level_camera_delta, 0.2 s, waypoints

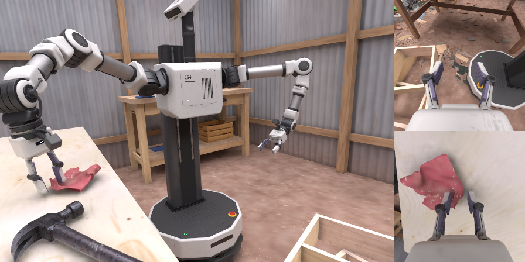R -374 229 543, 8 98 15, -48 18 -86, 35. L 332 368 1137, -69 43 -59, -65 0 76, 70. Camera 1035, -1 22 98, 100 6 0

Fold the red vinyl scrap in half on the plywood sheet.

R500505500500500500500 L500500500
